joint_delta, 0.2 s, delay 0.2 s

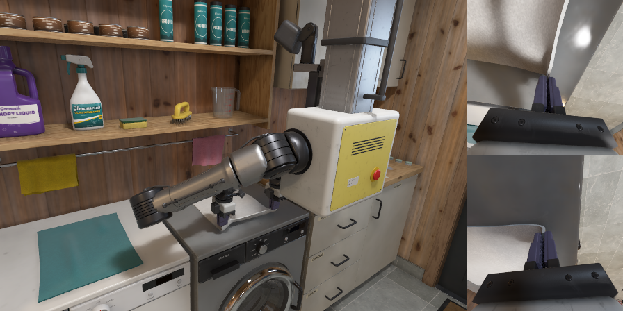R joints 86 23 -125 126 -120 64 22, 331 -80 54, 5 0 -100, -100 1 -5, 4. L joints 48 51 -81 130 51 -88 -12, 340 192 54, 5 0 -100, -100 1 -5, 2. Torso joints 419. Base. Camera -472 722 653, 78 -55 -31, -57 -82 4

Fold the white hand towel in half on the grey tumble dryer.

R508503507506517502494496 L507501505508514490502498
